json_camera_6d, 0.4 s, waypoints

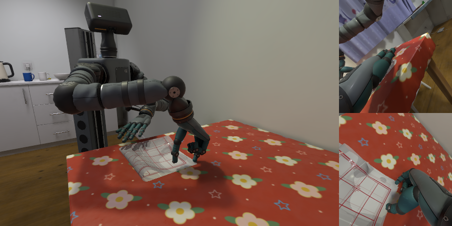R 49 136 544, -20 97 13, 84 10 53, 40, tips 15 9 125, 15 84 126, 6 44 74, -10 40 66, -22 40 59. L -144 126 710, -10 98 -19, 22 21 95, 27, tips 55 -104 74, 26 -143 97, 4 -148 108, -18 -145 98, -40 -124 84. Camera 978, -1 -96 -26
{"right": {"position": [0.049, 0.136, 0.544], "rotation": [-0.502, -0.221, 0.836, 0.841, 0.102, 0.532], "gripper": 0.040, "thumb": [0.015, 0.009, 0.125], "index": [0.015, 0.084, 0.126], "middle": [0.006, 0.044, 0.074], "ring": [-0.010, 0.040, 0.066], "little": [-0.022, 0.040, 0.059]}, "left": {"position": [-0.144, 0.126, 0.710], "rotation": [-0.972, -0.053, 0.231, 0.215, 0.210, 0.954], "gripper": 0.027, "thumb": [0.055, -0.104, 0.074], "index": [0.026, -0.143, 0.097], "middle": [0.004, -0.148, 0.108], "ring": [-0.018, -0.145, 0.098], "little": [-0.040, -0.124, 0.084]}}

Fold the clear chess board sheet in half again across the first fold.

{"right": {"position": [0.050, 0.134, 0.544], "rotation": [-0.501, -0.220, 0.837, 0.840, 0.106, 0.531], "gripper": 0.039, "thumb": [0.015, 0.009, 0.125], "index": [0.015, 0.085, 0.125], "middle": [0.006, 0.044, 0.074], "ring": [-0.010, 0.040, 0.066], "little": [-0.021, 0.040, 0.059]}, "left": {"position": [-0.141, 0.122, 0.715], "rotation": [-0.972, -0.053, 0.231, 0.215, 0.210, 0.954], "gripper": 0.028, "thumb": [0.055, -0.104, 0.074], "index": [0.027, -0.143, 0.097], "middle": [0.004, -0.153, 0.101], "ring": [-0.018, -0.145, 0.098], "little": [-0.040, -0.124, 0.084]}}
